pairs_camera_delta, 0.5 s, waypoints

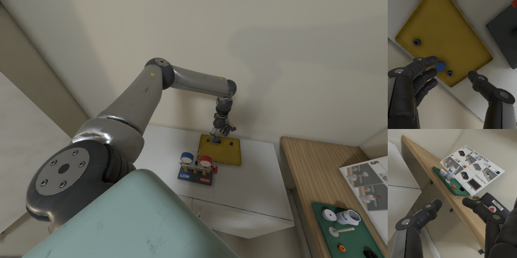R 333 477 395, 86 -37 36, 38 -2 -92, 34, tips 0 -27 145, 23 103 129, 0 25 146, -23 103 129. L 152 34 781, 4 69 73, -84 42 -35, 52, tips 0 36 145, 23 -34 147, 0 -34 147, -23 -34 147. Base. Head 41 46. Camera 757, 0 -70 -72

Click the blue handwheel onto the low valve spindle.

R: position x=+0 y=+0 z=+0 grip=+1 thumb thumb_x=+0 thumb_y=+0 thumb_z=+0 index index_x=+0 index_y=+1 index_z=+0 middle middle_x=+0 middle_y=+0 middle_z=+0 ring ring_x=+0 ring_y=+0 ring_z=+0 | L: position x=+5 y=+5 z=+101 rotation rx=-1.4 ry=-28.9 rz=-27.4 grip=+1 thumb thumb_x=+0 thumb_y=+0 thumb_z=+0 index index_x=+0 index_y=+0 index_z=+0 middle middle_x=+0 middle_y=+0 middle_z=+0 | base forward=+0 left=+0 turn_left=+0.0 | head pan=-0.1 tilt=+0.0
